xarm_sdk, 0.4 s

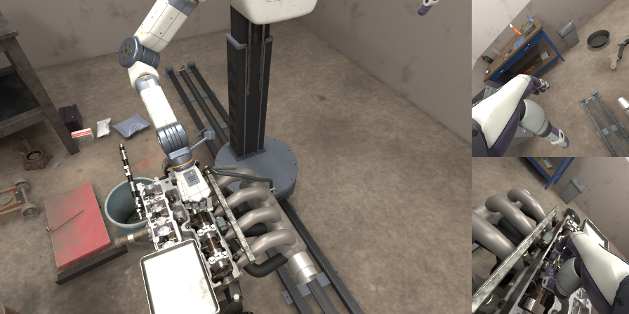R 435 -442 736, 0 -1 -100, 99 11 0, 4, tips 16 33 106, 18 60 108, 7 44 66, -10 41 58, -22 40 53. L 625 -14 1258, 0 0 -100, -100 0 0, 96, tips 15 12 123, 21 -106 124, 4 -106 125, -13 -107 122, -28 -104 102. Base. Camera 921 -562 1474, -61 29 -74, 44 90 -1
right.set_servo_cartesian([435.1, -441.9, 735.9, -179.8, 0.4, 96.1])
right.set_gripper_position(37)
right.move_thumb(16.4, 32.6, 106.1)
right.move_index(18.1, 59.9, 107.6)
right.move_middle(6.8, 43.6, 65.8)
right.move_ring(-10.2, 40.8, 58.0)
right.move_little(-21.7, 40.4, 52.7)
left.set_servo_cartesian([624.8, -13.5, 1258.4, -180.0, 0.0, -90.0])
left.set_gripper_position(850)
left.move_thumb(15.0, 12.0, 123.1)
left.move_index(21.1, -105.6, 124.2)
left.move_middle(4.0, -106.2, 125.3)
left.move_ring(-12.6, -106.9, 121.5)
left.move_little(-28.2, -104.4, 102.2)
base.move(0.0, 0.0, 0.0)

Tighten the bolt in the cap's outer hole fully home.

right.set_servo_cartesian([436.2, -441.9, 736.7, -179.9, -0.1, 131.0])
right.set_gripper_position(39)
right.move_thumb(17.4, 33.2, 106.3)
right.move_index(17.8, 60.1, 107.6)
right.move_middle(6.3, 43.5, 71.9)
right.move_ring(-10.2, 40.1, 63.6)
right.move_little(-21.0, 39.4, 57.5)
left.set_servo_cartesian([624.9, -12.9, 1258.3, -180.0, 0.0, -90.0])
base.move(0.0, -0.2, 0.0)
